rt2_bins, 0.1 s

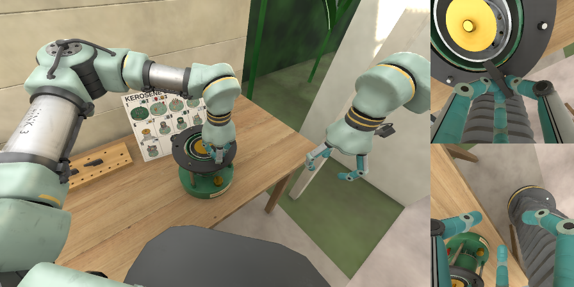R 441 -225 260, 0 0 -100, -98 19 0, 65, tips 0 -41 143, 35 20 142, -35 20 143. L 448 74 223, 3 0 -100, 71 -70 2, 4, tips 0 13 146, 5 -7 143, -5 -7 143. Base. Camera 106 15 639, 68 14 -72, 20 -98 0

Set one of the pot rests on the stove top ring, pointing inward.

0 128 128 128 128 128 128 138 128 128 128 128 128 128 128 128 128 128 128 126 128 128 128 222 128 128 128 128 128 128 128 128 128 128 128 128
